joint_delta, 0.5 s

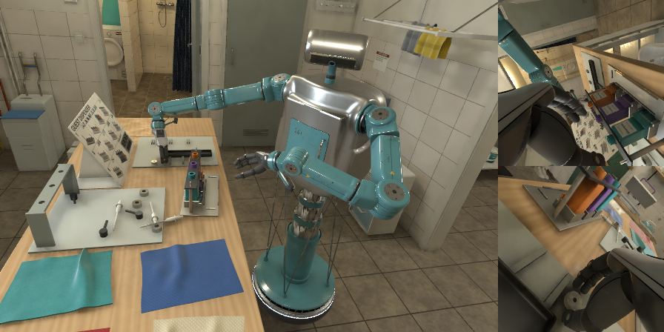R joints 70 44 -52 14 103 -86 -106, 508 -500 27, 1 0 -100, 39 92 0, 35, tips 15 23 124, 24 72 125, 6 73 125. L joints 62 41 -64 116 87 -35 -91, 465 -4 200, 70 -54 -47, 60 80 -2, 59, tips 15 -10 125, 24 -84 126, 7 -84 126. Torso joints 359. Base. Camera 1053 694 740, -58 -64 -49, -77 63 8

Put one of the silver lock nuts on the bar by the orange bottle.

R509495477483516501491498t500501500i500498500m500497501 L501500500501500500501501t500500500i500500500m500500500 B500500500
